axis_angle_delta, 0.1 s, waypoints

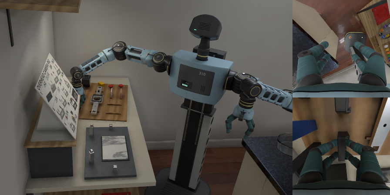R 276 -693 67, 0 0 -100, -50 87 0, 11, tips 19 -13 130, 19 14 130, -19 14 130, -19 -13 130. L 361 299 300, 0 0 -100, 0 -100 0, 60, tips 19 38 131, 19 -38 131, -19 -37 131, -19 38 131. Base. Camera 1510 353 978, -81 -37 -46, -46 89 9

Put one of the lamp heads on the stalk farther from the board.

right position: -0.1 0.1 2.6; gripper: 0.0; thumb: 0.0 2.2 -1.2; index: 0.0 -3.4 -2.2; middle: 0.0 -3.4 -2.2; ring: 0.0 3.3 -2.2
left position: 0.0 0.0 0.0; gripper: 6.0; thumb: 0.0 0.0 0.0; index: 0.0 0.1 0.0; middle: 0.0 0.0 0.0; ring: 0.0 0.0 0.0
base: 0.0 0.0 0.0
